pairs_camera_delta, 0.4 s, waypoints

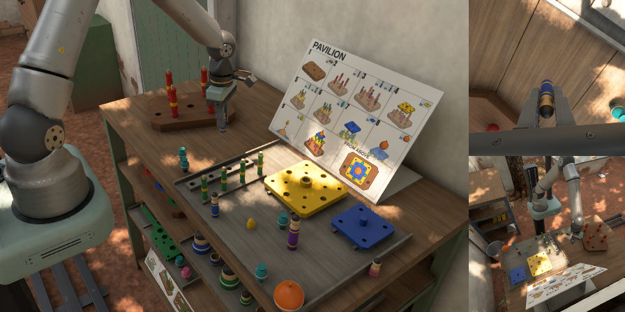R -35 -102 1153, 0 81 59, -35 55 -76, 16. Base. Camera 1533, 0 -81 -59

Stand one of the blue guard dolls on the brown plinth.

position x=+25 y=-58 z=+10 rotation rx=-0.2 ry=-9.4 rz=-6.6 grip=-4 | base forward=+0 left=+0 turn_left=+0.0
